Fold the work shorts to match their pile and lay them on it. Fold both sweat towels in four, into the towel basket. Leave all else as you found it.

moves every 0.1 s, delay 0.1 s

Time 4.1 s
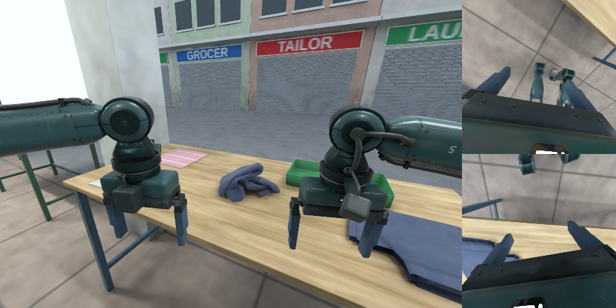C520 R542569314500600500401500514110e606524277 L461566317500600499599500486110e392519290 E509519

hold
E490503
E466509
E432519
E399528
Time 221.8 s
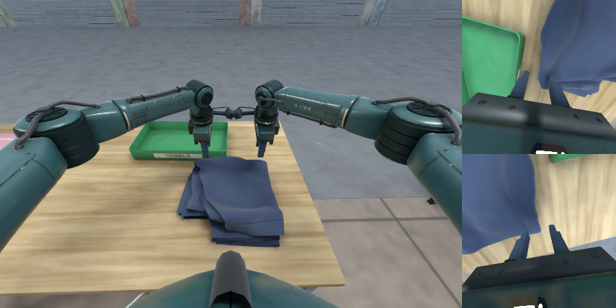C542 R526606372500600509499491600040e572544310 L475607371500600509501509400040e429546310 E500542

R526484474498502500500 L471484474497496497500
R529488471497502500500e538489485 L469488471497496496500e456493485
R530490470 L468490470497497497500
R530490470497502500500 L467490469497497497500
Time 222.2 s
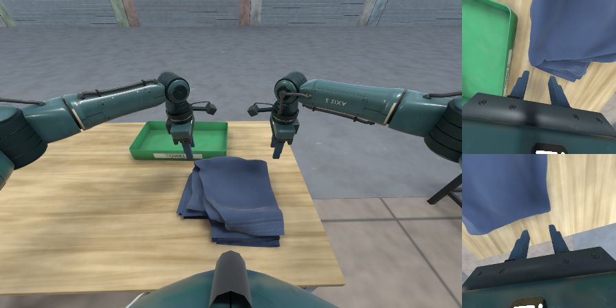C542 R537600361500600507502493600040e587539305 L463600360504600506506506400040e411543305 E500542

R530490470497502500500 L467490469497496497500
R530489470497502500500 L466490470497496497500
R529490470 L467490470497497497500
R530490470498502500500 L467490469497497497500
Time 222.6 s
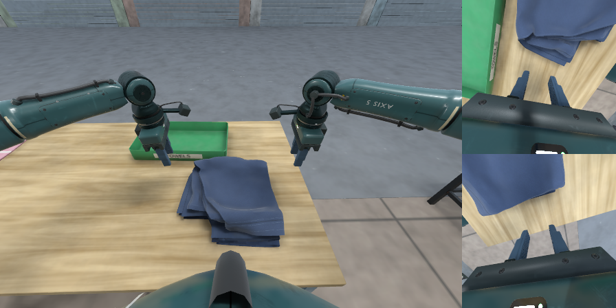C542 R550595348500600504505496600040e602536296 L449595347508600504512503401040e394542295 E500542

R529490471497502500500 L468489470497496496500
R528490472497502500500 L469490471497496497500e471495467
R524492476 L473492476498497498500
R517494483498501500500 L481494483499499498500
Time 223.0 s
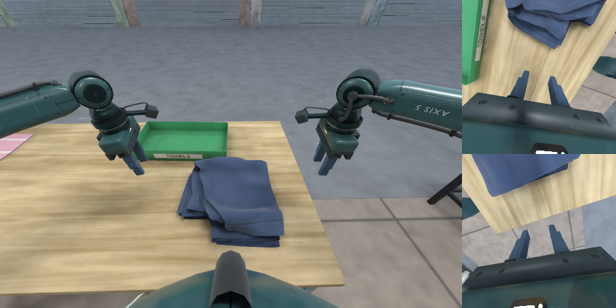C542 R562591336500600501507499600040e614535285 L436591335512599501517499401040e380541281 E500542

R509497491 L490497491499499499500
hold
L500500500
hold
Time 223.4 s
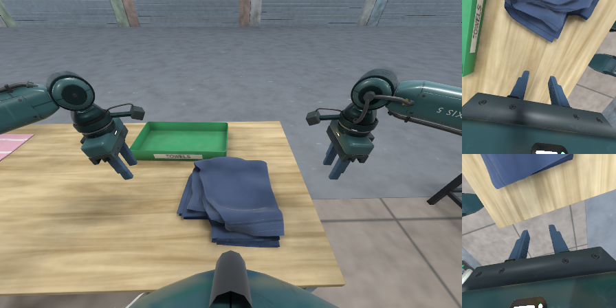C542 R565590333499600500508500600040e618535280 L432590331514599501518498402040e376541275 E500542

hold
hold
L500500501
hold
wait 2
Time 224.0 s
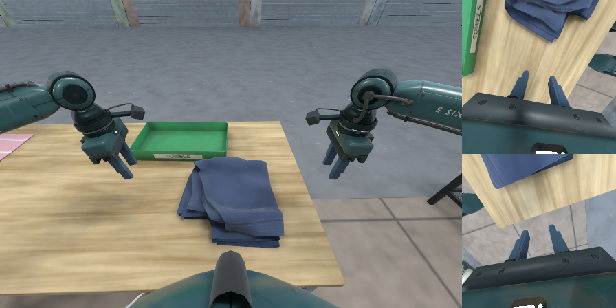C542 R565590333500600500508500600040e618535280 L432590332514599500518498402040e376541275 E500542

L503502498499497499500
L505504496498494497500
L507506493497490495500
L508508490497487494500
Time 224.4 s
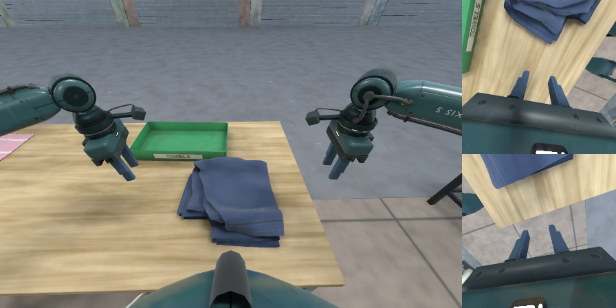C542 R565590333500600500508500600040e618535280 L434591331516599499524496403040e376541275 E500542

L510509489496485494500
L510508490496485493503
L510508490496485493500
L510508490496486493500
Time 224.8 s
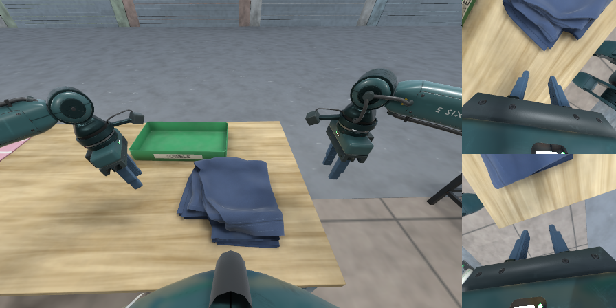C542 R565590333500600500508500600040e618535280 L438595326526597499543487411043e374543272 E500542

L510509490496486494500
L510509490497485494500
L509508490497485493500
L510508490496485493500
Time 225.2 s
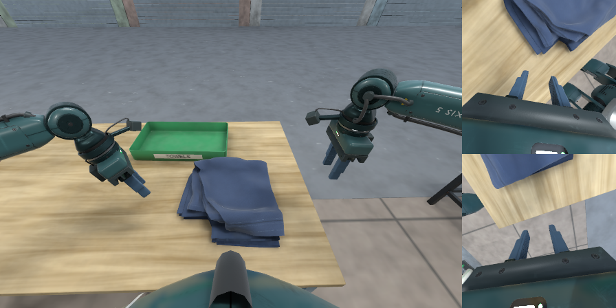C542 R565590333500600500508500600040e618535280 L442598322534594501560479423043e372545268 E500542

L510508490496486493500
L510508491496486494500
L509508491496485494500
L510508491496485493500
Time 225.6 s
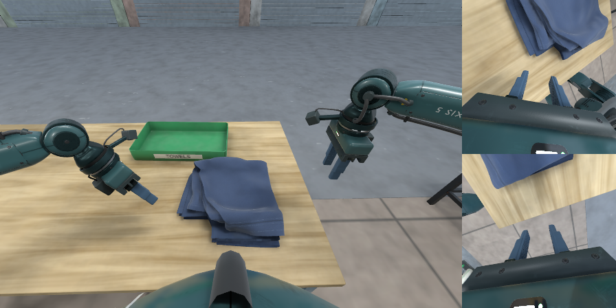C542 R565590333500600500508500600040e618535280 L446602318542591504572469439043e370546264 E500542

L511509491496486493500
L511509491496486493500
L513509492495486492500
L515509493494487492500
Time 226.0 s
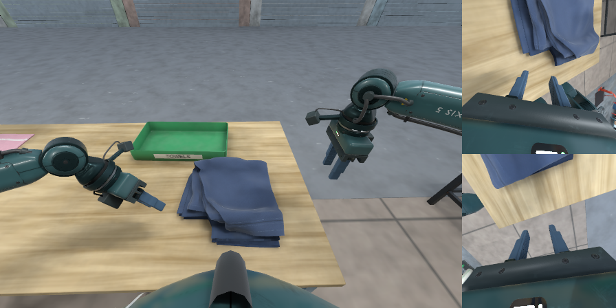C542 R565590333500600500508500600040e618535280 L451605314550586508580458458043e369548260 E500542

L516510494494488491500e500502500
L517511494494488491500
L517510495494487491500
L517510494494488491500
